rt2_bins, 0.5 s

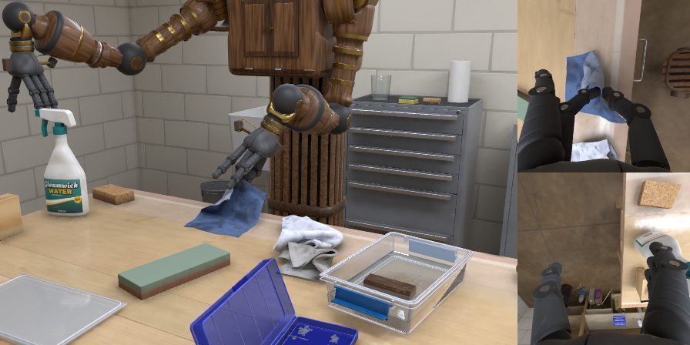R 661 -453 256, 0 0 -100, 0 100 0, 126, tips 0 -75 145, 23 74 147, 0 74 147, -23 74 147. L 499 113 86, 31 -39 -87, -94 0 -34, 0, tips 0 6 145, 23 -83 144, 0 -10 146, -23 -78 145. Camera 1570 800 436, -83 -49 -25, -51 86 -1

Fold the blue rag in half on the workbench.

0 128 128 128 128 128 128 0 128 128 128 128 128 128 128 128 128 128 128 128 100 128 100 129 101 129 255 128 128 128 128 128 128 128 128 128 128 128 128
